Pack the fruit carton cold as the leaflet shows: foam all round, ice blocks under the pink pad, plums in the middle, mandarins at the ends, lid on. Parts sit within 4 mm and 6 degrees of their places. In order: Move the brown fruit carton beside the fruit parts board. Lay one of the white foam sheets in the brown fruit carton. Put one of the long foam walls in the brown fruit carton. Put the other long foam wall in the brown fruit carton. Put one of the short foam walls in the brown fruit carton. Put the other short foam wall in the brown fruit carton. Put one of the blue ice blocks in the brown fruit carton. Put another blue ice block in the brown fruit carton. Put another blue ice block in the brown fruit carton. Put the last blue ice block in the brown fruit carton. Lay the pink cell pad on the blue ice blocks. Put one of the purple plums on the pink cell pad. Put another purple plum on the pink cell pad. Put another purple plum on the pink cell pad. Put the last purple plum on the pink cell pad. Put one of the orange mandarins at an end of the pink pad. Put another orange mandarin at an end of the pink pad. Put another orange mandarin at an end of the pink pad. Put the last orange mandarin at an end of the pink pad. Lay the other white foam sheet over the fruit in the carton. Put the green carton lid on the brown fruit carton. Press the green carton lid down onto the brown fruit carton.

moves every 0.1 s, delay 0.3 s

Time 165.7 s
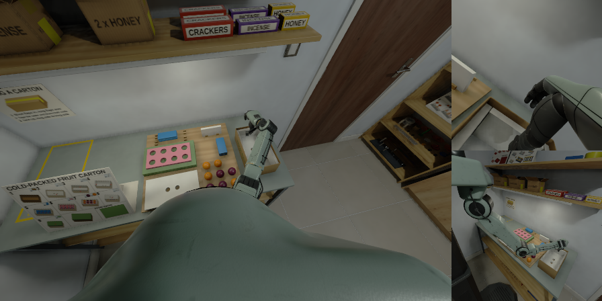C557 R538686424491594534478465591083t520494649i527597650m505595650r484597646e519648298 E488557

R454496500493500498500t499506501i500497499
R449502501492500498500t500519502i500491498m500496499
R449502501492501498500t500503500i500499500m500499500
R450502500492501498500t500501499
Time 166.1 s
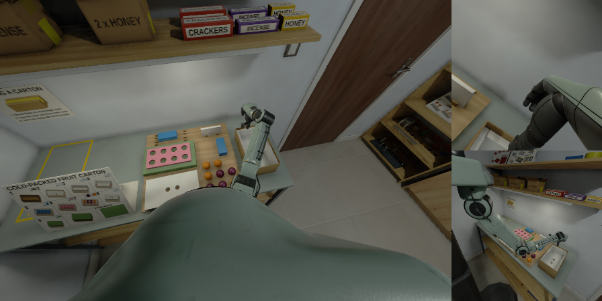C557 R528674423492595529478470593074t520494649i527588650m505586650r484588646e516648300 E488557

R451503500492500499500t500499499
R451503501492500499500t500506499
R451504501492500498500t500510500
R453507501493500498500t500511500
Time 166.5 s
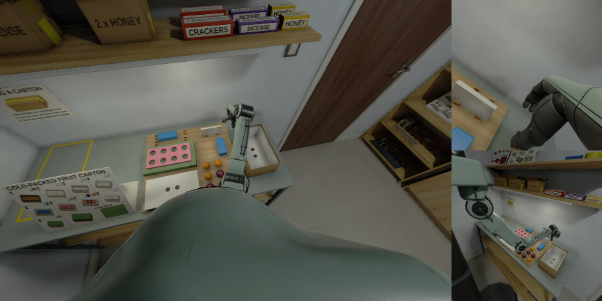C557 R506675423496598517479483596063t520502649i527584650m505584650r484585646e506648302 E488557

R457511502493500499500t500511500
R468517502495500499500t500511500
R479522501497500499500t500511500
R489523500t500507500
